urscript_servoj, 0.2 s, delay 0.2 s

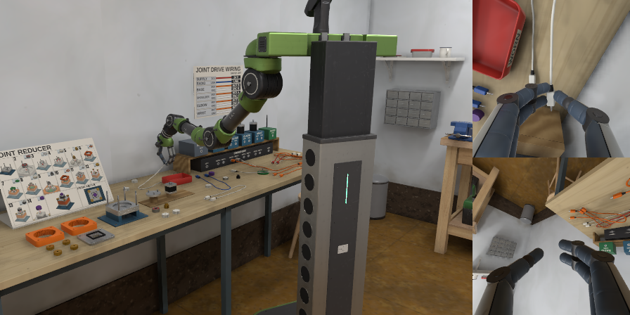R joints 23 3 138 -46 -80 -98, 492 -495 1093, 69 -41 -59, 34 91 -23, 23, tips 0 -20 145, 12 20 146, -12 20 146. L joints 16 43 59 -13 -61 -154, 754 432 899, 7 -4 -100, 78 63 3, 6, tips 0 12 144, 12 -11 146, -12 -12 147. Torso joints 599. Base. Camera -1358 964 1443, 89 -39 -24, -40 -91 0
servoj([0.4029, 0.0475, 2.4095, -0.7953, -1.3987, -1.7027]) # right
rq_move(208) # right
set_thumb([0.000, -0.020, 0.145]) # right
set_index([0.012, 0.020, 0.146]) # right
set_middle([-0.012, 0.020, 0.146]) # right
servoj([0.2845, 0.7449, 1.0239, -0.2301, -1.0698, -2.6842]) # left
rq_move(243) # left
set_thumb([0.000, 0.012, 0.144]) # left
set_index([0.012, -0.011, 0.146]) # left
set_middle([-0.012, -0.012, 0.147]) # left
set_torso([0.599])
set_base([0.000, 0.000, 0.0000])

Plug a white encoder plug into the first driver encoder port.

servoj([0.4029, 0.0476, 2.4084, -0.7952, -1.3982, -1.7022]) # right
set_thumb([0.000, -0.021, 0.145]) # right
servoj([0.2811, 0.7227, 1.3500, -0.2162, -1.2737, -2.6196]) # left
rq_move(255) # left
set_thumb([0.000, -0.001, 0.139]) # left
set_index([0.012, 0.000, 0.142]) # left
set_middle([-0.012, 0.000, 0.142]) # left
set_base([0.000, 0.000, -0.0002])
